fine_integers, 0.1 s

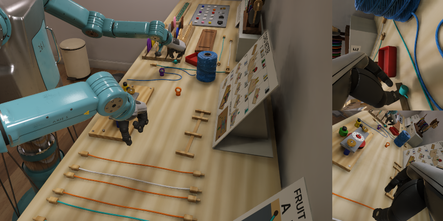R 390 -340 152, 0 0 -100, 62 79 0, 25, tips 15 19 124, 15 75 125, 7 43 74. L 645 332 49, 1 56 -83, -100 3 0, 5, tips 15 -32 125, 16 -61 125, 7 -43 75. Base. Camera 376 -909 643, 14 79 -59, 98 -18 -1
38952,-34022,15248,-10235,-29652,-37,2494,1521,1900,12424,1535,7479,12522,663,4310,7436,64501,33197,4879,-18556,19059,5738,501,1534,-3221,12475,1563,-6128,12546,658,-4316,7461,0,0,0

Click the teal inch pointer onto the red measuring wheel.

38952,-34021,15246,-10233,-29650,-46,2468,1508,1890,12423,1541,7419,12519,665,4312,7448,64774,33545,4487,-19588,18107,6126,0,1534,-4021,12274,1663,-5428,12346,658,-4316,7261,-19,-2,-2
